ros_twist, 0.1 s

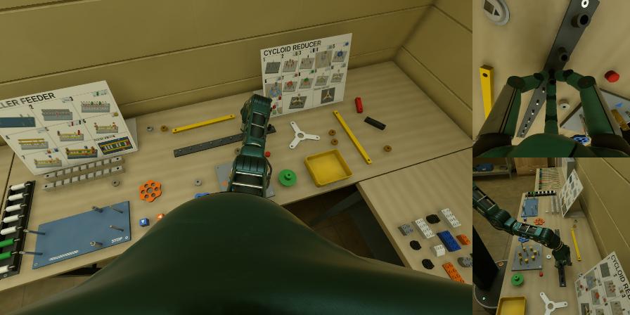R 637 -114 42, 0 0 -100, -100 -8 0, 11, tips 0 -13 153, 13 8 153, -12 7 154. Base. Camera 95 -5 792, 48 -4 -88, -8 -100 0

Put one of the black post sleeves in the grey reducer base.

twist: {linear: {x: -0.007, y: 0.001, z: 0.043}, angular: {x: 0.00, y: 0.00, z: 0.00}}
gripper: {position: 0.000}
thumb: {thumb_x: 0.000, thumb_y: 0.065, thumb_z: -0.036}
index: {index_x: -0.073, index_y: -0.052, index_z: -0.045}
middle: {middle_x: 0.073, middle_y: -0.042, middle_z: -0.046}
cmd_vel: {linear: {x: 0.000, y: 0.000}, angular: {z: 0.00}}
